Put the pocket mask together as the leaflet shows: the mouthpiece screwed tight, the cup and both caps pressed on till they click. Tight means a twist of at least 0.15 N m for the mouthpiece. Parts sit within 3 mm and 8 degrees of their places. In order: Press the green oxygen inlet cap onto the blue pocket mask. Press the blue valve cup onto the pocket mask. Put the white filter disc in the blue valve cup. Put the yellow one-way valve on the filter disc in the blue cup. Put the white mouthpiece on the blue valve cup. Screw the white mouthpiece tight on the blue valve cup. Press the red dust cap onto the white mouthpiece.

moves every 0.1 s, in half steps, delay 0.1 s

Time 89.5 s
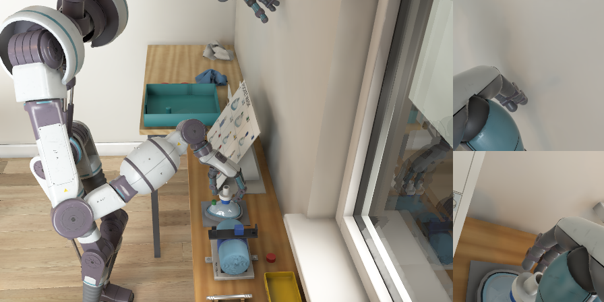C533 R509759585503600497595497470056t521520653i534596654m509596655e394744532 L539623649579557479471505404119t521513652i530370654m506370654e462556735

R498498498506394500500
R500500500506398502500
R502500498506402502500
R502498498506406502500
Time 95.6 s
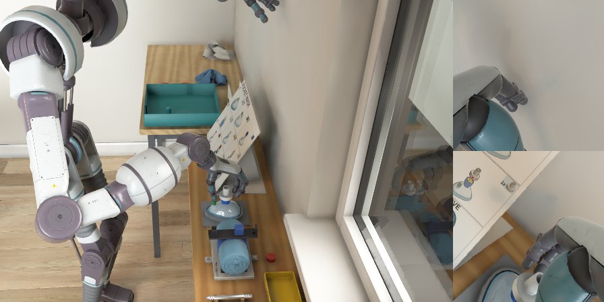C533 R508759585503600499590497543056t521520653i534596655m509596655e396719500 L538623649579557479471505404119t521513652i530370654m506370654e462555735

R502498498504416502500
R502498498504418502500e552468494
R502498500502414502500
R502498500502410504500
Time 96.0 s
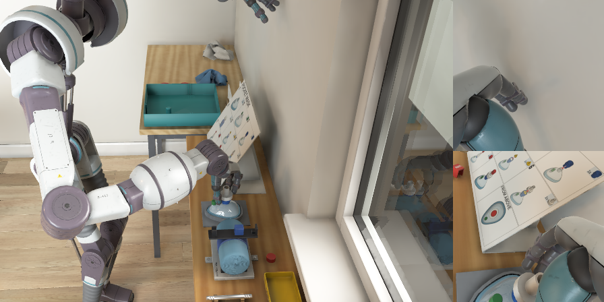C533 R508759584503600502549497587056t521520653i534596655m509596655e406708493 L539623649579557479471505404119t521513652i530370654m506370654e462555735

R502498502502404504500
R502498502500398504500
R502498502500394502500
R502498502500394502500
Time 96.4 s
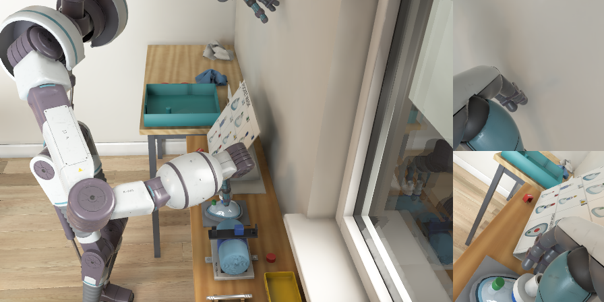C533 R508759584501600503482497598056t521520653i534596655m509596655e422706500 L538623649579557479471505404119t521513652i530370654m506370654e462555735

R502498502498394502500
R502498502496392502500
R502496500496402502500t500505500i500497500m500496500e586460552
R500498500496422502500t500509500i500493500m500493500
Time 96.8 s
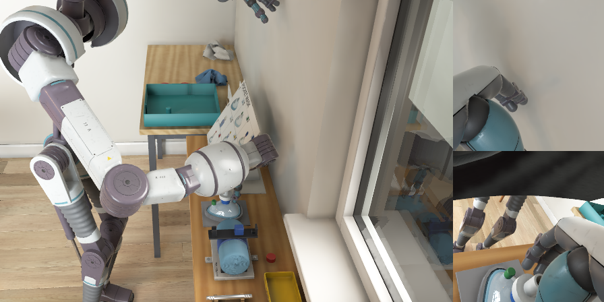C533 R508759584499600504419497558056t521520653i534596655m509596655e441702512 L539623649579557479471505404119t521513652i530370654m506370654e462555735

R502496500496448502500t500506500i500490500m500490500
Rt500504500i500495500m500495500
Rt500498500i500495500m500495500
R498502500t500503499i500499500m500498499
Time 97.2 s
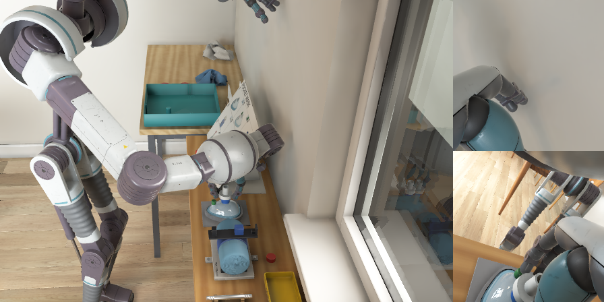C533 R508758585497600501402497522041t522526653i534588655m509588655e450697518 L539623649579557479471505404119t521513652i530370654m506370654e462556735

R498502500500510500500t501512498i499496499m499495498
R500504500500528500500t501520496i499493498m499493497e487504485
R500506500500554500500t501520496i499493498m499492497
R498506500500582500500t501520495i499492498m500490497
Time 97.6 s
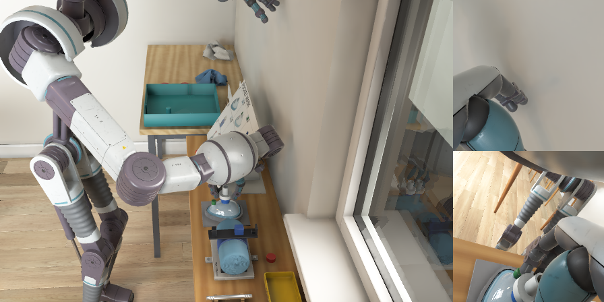C533 R508759585497600501405497531038t522528653i533585654m509586654e449698517 L539623649579557479471505404119t521513652i530370654m506370654e462556735

R498504500500600500500t501519496
R498504500502606500500e411520436
R500504500502608498500
R500504500502608498500
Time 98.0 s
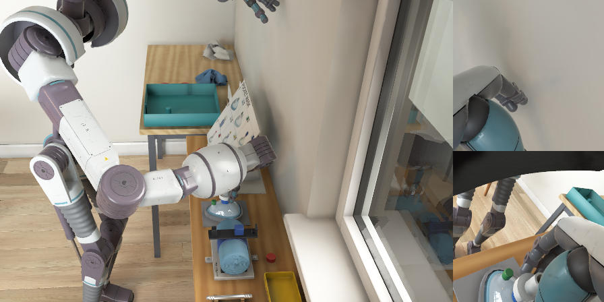C533 R508759585497600501444497583037t522528653i534584654m509586654e435702506 L538623649579557479471505404119t521513652i530370654m506370654e462556735

R500504500504604498500
R500504500504598498500
R500504498502592496500
R500504498502586496500
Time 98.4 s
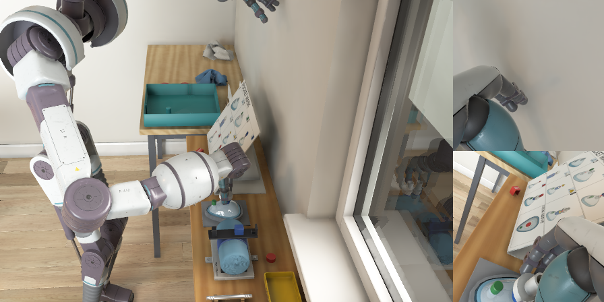C533 R508759585499600502516498599037t522528653i534584654m509586654e416704495 L538623649579557479471505404119t521513652i530370654m506370654e462556735

R500504500502580498500
R500504500502578498500
R500504500500578498500
R500504498500580498500
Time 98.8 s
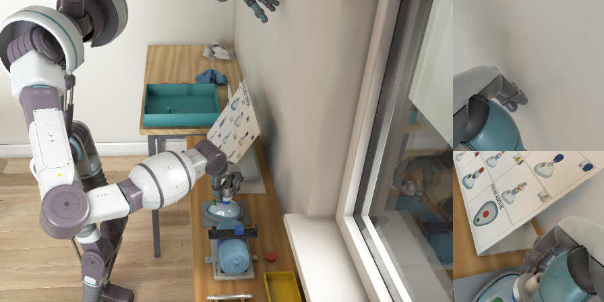C533 R508759585501600503569497573037t521528653i534584654m509586654e403707492 L538623649579557479471505404119t521513652i530370654m506370654e462556735

R500504498498586498500
R500504498498596498500
R500504498496602498500
R500504498496604498500e510594610
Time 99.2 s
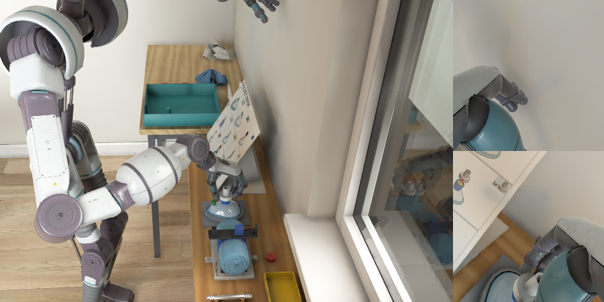C533 R509760585502600502598497519037t521528653i534584654m509586654e397721501 L538623649579557479471505404119t521513652i530370654m506370654e462556735

R500504498496588500500
R500504498496562500500
R500504498496534500500
R498504496496514500500t508519496i499494499m499488497
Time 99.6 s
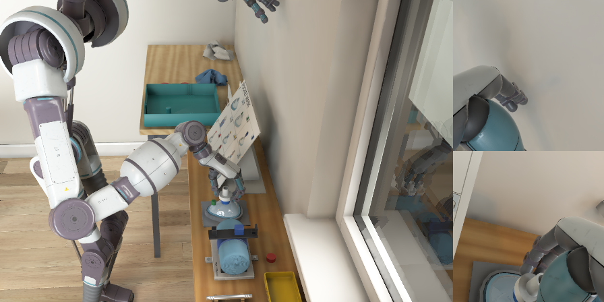C533 R509760585504600501591497459036t517529652i534583654m510587654e399736520 L539623650579557479471505404119t521513652i530370654m506370654e462556735

hold
hold
R500508496498484502500t510518496
R500508496498466502500t508514497i499496499m499490497
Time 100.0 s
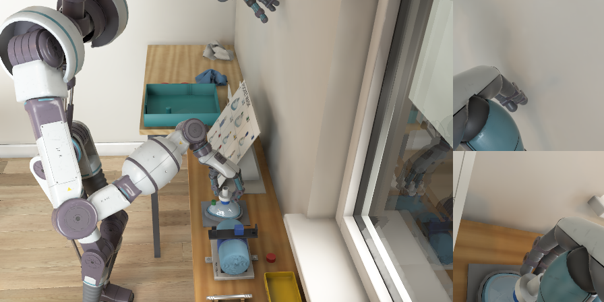C533 R509759585504600499589496455036t516529652i534583654m510588655e399737522 L538623649579557479471505404119t521513652i530370654m506370654e462556735

R498506496500474502500t501505499i500498499m500497499
R498504496500490500500t496500500i500499500m500501500e495486482
Rt495500500i500499500m500502500
R500502498t496500500i499500500m500502500
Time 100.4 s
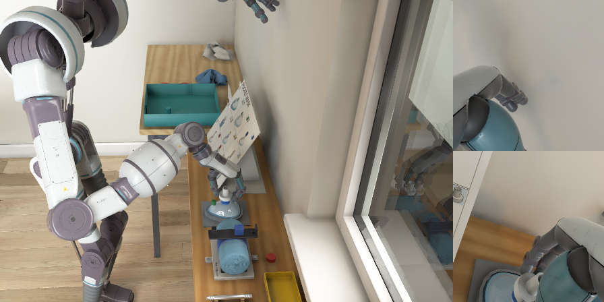C533 R509760584504600499596496471038t520528653i534585654m510588654e398733516 L538623649579557479471505404119t521513652i530370654m506370654e462556735

Rt498500499i500501500m500502500
Rt499498499i500503500m500503500
Rt501494500i500509500m500506500
Rt503491500i500510500m500506500
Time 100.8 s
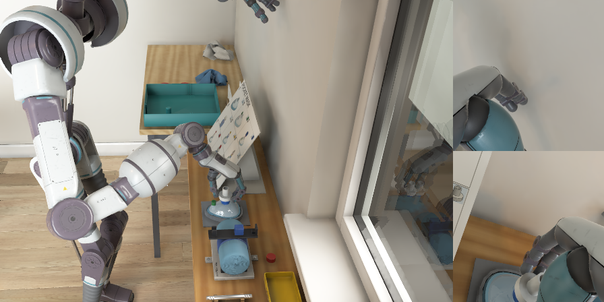C533 R509760584504600499595496471042t517526652i534586654m510591654e398733516 L539623649579557479471505404119t521513652i530370654m506370654e462556735

Rt504495501m499504500
hold
hold
R500498500
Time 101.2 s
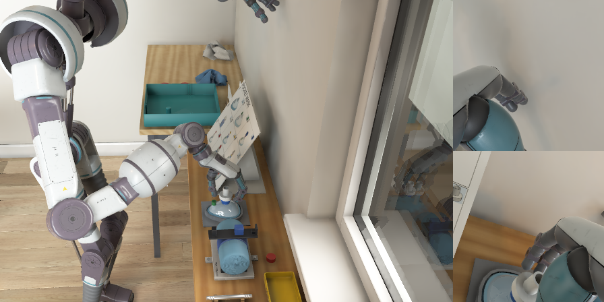C533 R509760584504600499595496471057t521519653i534596654m509597654e398733516 L538623649579557479471505404119t521513652i530370654m506370654e462556735

R500482500i499500501
R500462500
R500448500
R500448500
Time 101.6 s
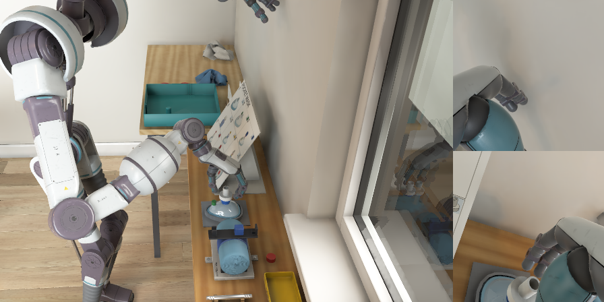C533 R509755584504600499596496471057t521519653i533596655m509597654e399733516 L539623649579557479471505404119t521513652i530370654m506370654e462556735

R500466500
R500488500
hold
hold
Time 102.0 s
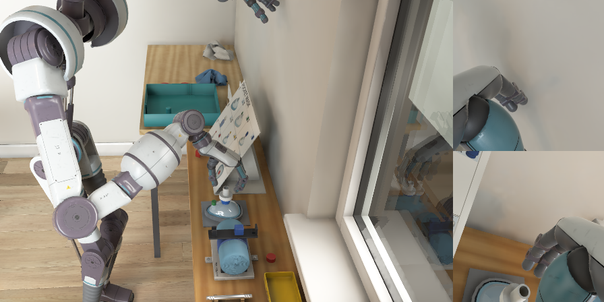C533 R508749584504600499595496471057t521519653i533596655m509597654e402731516 L539623649579557479471505404119t521513652i530370654m506370654e462556735

hold
Rt500497501i499505501m500494498
Rt500487502i496516502m498475485
Rt500476500i493524500m498466466
Rt501474498i493521498m500468450
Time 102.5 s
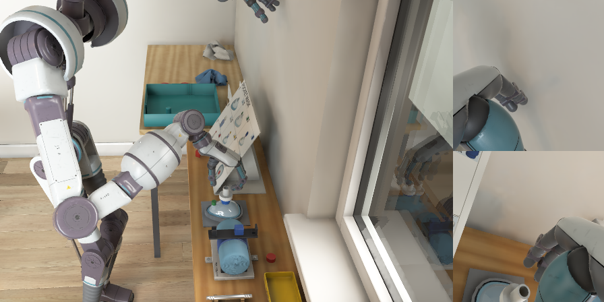C533 R509749584504600499596496471062t521510655i531608657m508578644e402731516 L539623649579557479471505404119t521513652i530370654m506370654e462556735

Rt501480497i493517496m501484458
Rm501494481
Ri497504498m501499491
hold
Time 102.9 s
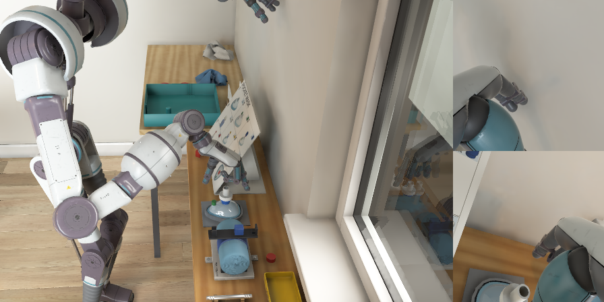C533 R509749584504600499595496471085t522486652i523629653m508554598e402731516 L539623649579557479471505404119t521513652i530370654m506370654e462556735

R502500500t500501500i499499500
R506490498498500502500t500505501i500496501
R512480493494498502500t500508501i500493502
R527474484488498503500t500510501i500491502
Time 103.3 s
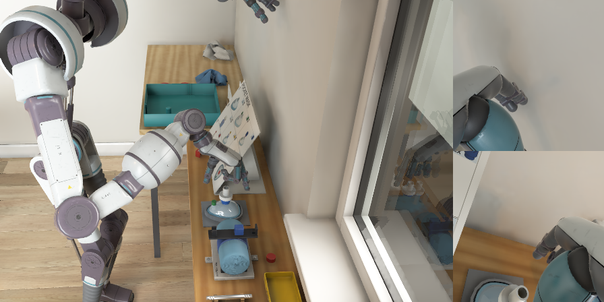C533 R509747584503600498596497471080t522490653i522626653m509554593e403731516 L538623649579557479471505404119t521513652i530370654m506370654e462556735

R540476473486498503500t500510501i500490501e550474494
R555478460484498503500t500510500i500489500
R564482447482498503500t499511500i499490500
R568490441482496505500t499511500i499490500
